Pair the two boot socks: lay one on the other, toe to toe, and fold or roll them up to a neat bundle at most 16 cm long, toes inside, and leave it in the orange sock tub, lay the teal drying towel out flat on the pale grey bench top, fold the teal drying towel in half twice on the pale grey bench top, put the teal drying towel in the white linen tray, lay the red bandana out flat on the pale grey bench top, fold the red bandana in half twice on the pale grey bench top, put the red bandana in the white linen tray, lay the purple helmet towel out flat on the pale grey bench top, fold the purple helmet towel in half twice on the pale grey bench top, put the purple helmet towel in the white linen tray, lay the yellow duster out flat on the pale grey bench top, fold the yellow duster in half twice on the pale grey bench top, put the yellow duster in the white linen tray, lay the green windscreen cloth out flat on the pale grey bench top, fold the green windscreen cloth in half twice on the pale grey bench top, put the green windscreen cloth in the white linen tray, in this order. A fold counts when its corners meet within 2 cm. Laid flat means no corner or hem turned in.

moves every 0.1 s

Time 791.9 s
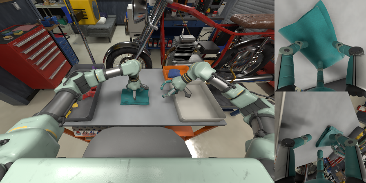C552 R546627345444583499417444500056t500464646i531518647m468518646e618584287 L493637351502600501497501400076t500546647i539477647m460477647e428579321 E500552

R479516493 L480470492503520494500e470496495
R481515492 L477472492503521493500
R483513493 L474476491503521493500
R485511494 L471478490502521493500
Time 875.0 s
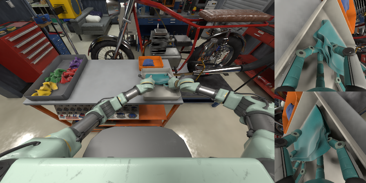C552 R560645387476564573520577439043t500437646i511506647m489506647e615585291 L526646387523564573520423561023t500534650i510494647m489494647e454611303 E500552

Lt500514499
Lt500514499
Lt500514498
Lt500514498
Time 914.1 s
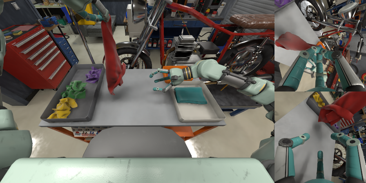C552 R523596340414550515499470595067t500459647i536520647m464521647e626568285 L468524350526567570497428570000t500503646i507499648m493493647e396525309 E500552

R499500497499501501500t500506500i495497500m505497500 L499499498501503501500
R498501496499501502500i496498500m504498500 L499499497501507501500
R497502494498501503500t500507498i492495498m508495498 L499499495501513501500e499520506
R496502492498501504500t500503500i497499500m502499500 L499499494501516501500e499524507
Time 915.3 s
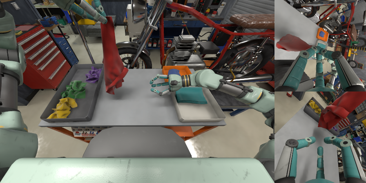C552 R519599335409538516508478597032t500475645i520512644m480512644e627574281 L469523346553567551534428560000t500503646i507499648m494493647e395539312 E500552

R493502491497502505500 L500498495501519502500
R493502491497502506500 L500499494502519501500
R492503490496502506500 L500499494502519501500
R491503490497502506500 L500499494503520501500e509514507
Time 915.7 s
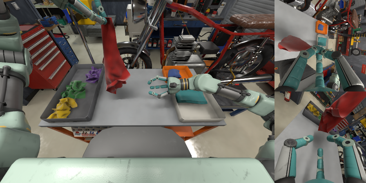C552 R517600332407533516511482598044t500470647i525515646m474515646e627577279 L469523344562567540547427550000t500503646i507500648m494493647e397543313 E500552

R491504490496502506500 L500499495503520501500
R491503491496502506500 L501499495503520501500
R490504491496502506500 L501499495503519500500
R489504491496502506500 L501499494503520500500
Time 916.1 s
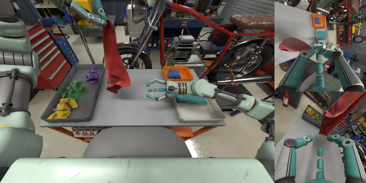C552 R514602330405527517514488598044t500470647i526515646m474515646e626581278 L470524343569567527558426535000t500503646i507500648m495493647e399547315 E500552

R488504491497502506500 L500498494503520500500m525519478
R488503491496503506500 L500498494503520501500e503501501
R488503491496503506500 L500498495503519501500e503498501
R488503491496503506500 L500499495503519501500e504497502
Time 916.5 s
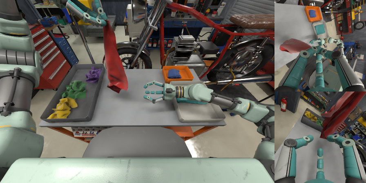C552 R511603327404522519517492598044t500470647i526515646m474515646e625584278 L470524341573567515564426521000t500503646i507500648m495492647e400546316 E500552

R490502492497502505500 L500498495503516500500e506499503
R492501493 L501498496503512500500e506500503
R495501495499500502500 L500500497502507500500
hold
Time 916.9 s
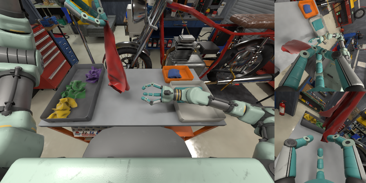C552 R508603325404518520520496598044t500470647i526515646m474515646e624586277 L470523340574567504566426507000t500503646i507500648m495492647e402545316 E500552

R499498499 L500498498500501500500
hold
L500499498
hold
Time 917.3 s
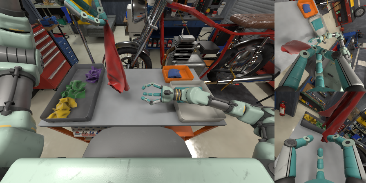C552 R508603325403517520519497598044t500470647i526515646m474515646e624587277 L470523340574567503567426506000t500503646i507500648m495492647e402545316 E500552

hold
hold
hold
hold
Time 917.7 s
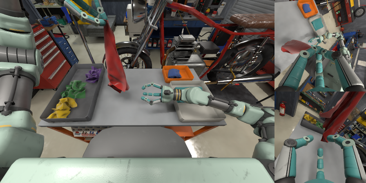C552 R508603325403517520519497598044t500470647i526515646m474515646e624587277 L470523340574567503567426506000t500503646i507500648m495492647e402545316 E500552

hold
hold
hold
hold
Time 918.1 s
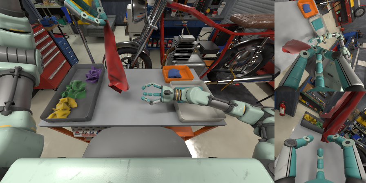C552 R508603325403517520519497598044t500470647i526515646m474515646e624587277 L470523340574567503567426506000t500503646i507500648m495492647e402545316 E500552

hold
hold
hold
hold
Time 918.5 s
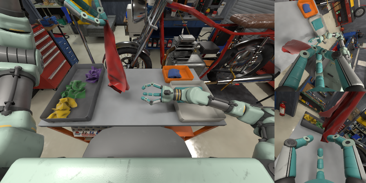C552 R508603325403517520519497598044t500470647i526515646m474515646e624587277 L470523340574567503567426506000t500503646i507500648m495492647e402545316 E500552

hold
hold
hold
hold
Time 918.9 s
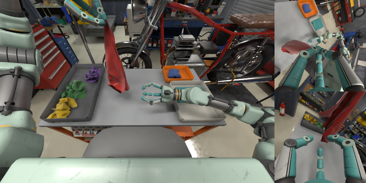C552 R508603325403517520519497598044t500470647i526515646m474515646e624587277 L470523340574567503567426506000t500503646i507500648m495492647e402545316 E500552

hold
hold
hold
hold
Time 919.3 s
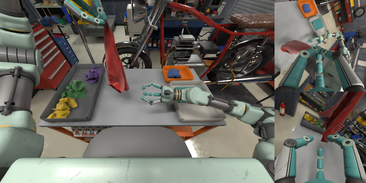C552 R508603325403517520519497598044t500470647i526515646m474515646e624587277 L470523340574567503567426506000t500503646i507500648m495492647e402545316 E500552

hold
R500497499498501501500 L499499499500498500500
R500496499495502502500 L499499500499494500500
R501493500491504503500 L499499501499490500500
R501491501488504504500 L499499502499487500500
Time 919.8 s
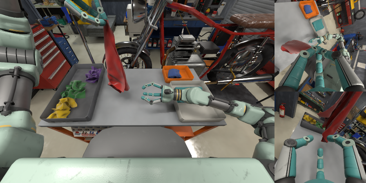C552 R508602325404516521521502598044t500470647i526515646m474515646e625586277 L470523340574567506566426510000t500503646i507500648m495492647e401545316 E500552

R501489502487505504500 L499499502499485499500
R501489503486505505500 L498498502498484499500
R501489502486505505500 L498498502498483499500
R501489502486505505500 L499499502498484500500
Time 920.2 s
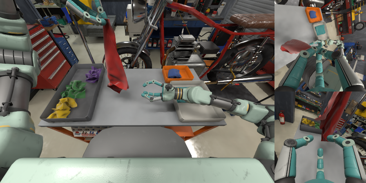C552 R509599327404515524526518595044t500470647i526515646m474515646e625583278 L470523342572567518563426523000t500503646i507500648m495492647e399545315 E500552

R500489502486505505500 L499499502499484500500
R500489503486505505500 L500499502499484500500
R501489503486505505500 L499498503499484500500
R501489502486505505500 L499498503498484499500
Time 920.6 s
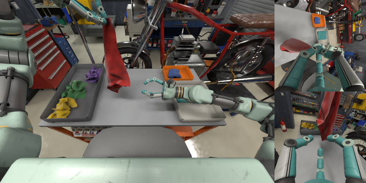C552 R509596328404514526529532590044t500470647i526515646m474515646e626580279 L470523343569567528558426533000t500503646i507500648m495492647e397544314 E500552

R502489502486505505500 L499498502498484499500
R501489501486505505500 L499498502498484499500
R502489502487505505500 L499498502499483500500
R501490502487505505500 L498499502498484500500
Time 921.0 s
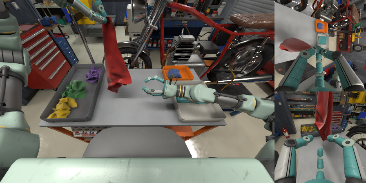C552 R510593329405512530532549581044t500470647i526515646m474515646e627576280 L469523345562567540550427546000t500503646i507500648m495492647e396541313 E500552

R501491502489504504500 L499499501499486500500
R500492501491503503500 L499499501499490500500
hold
L499498500500497500500
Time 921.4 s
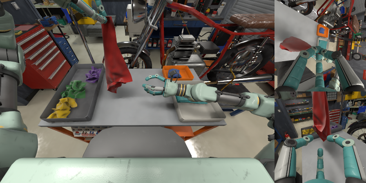C552 R510590330406512532533559574044t500470647i526515646m474515646e628573281 L469523346557568546544427553000t500502646i507500648m495492647e395539312 E500552

hold
R499498499500500500500
hold
hold
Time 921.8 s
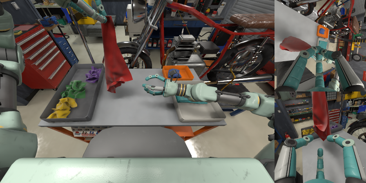C552 R510590330406512532533560573044t500470647i526515646m474515646e628572281 L469523346556568547543427554000t500502646i507500648m495492647e395538312 E500552

hold
hold
hold
hold
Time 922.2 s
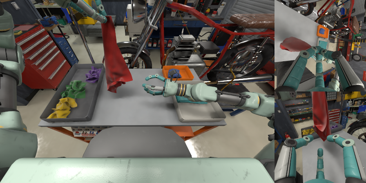C552 R510590330406512532533560573044t500470647i526515646m474515646e627572281 L469523346556568547543427554000t500502646i507500648m495492647e395538312 E500552

R500499498 L500499498
hold
hold
hold
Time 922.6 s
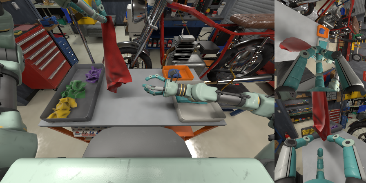C552 R510590330406512532533560573044t500470647i526515646m474515646e628572280 L469523346556568547543427554000t500502646i507500648m495492647e395538312 E500552

hold
hold
hold
hold
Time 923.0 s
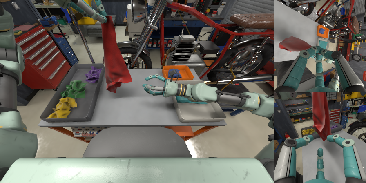C552 R510590330406512532533560573044t500470647i526515646m474515646e628572280 L469523346556568547543427554000t500502646i507500648m495492647e395538312 E500552

hold
hold
hold
hold
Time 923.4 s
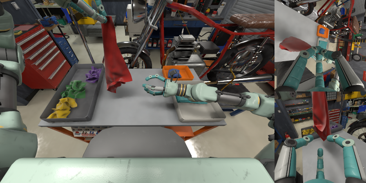C552 R510590330406512532533560573044t500470647i526515646m474515646e628572280 L469523346556568547543427554000t500502646i507500648m495492647e395538312 E500552

hold
R495498502
R490498506
R482498511
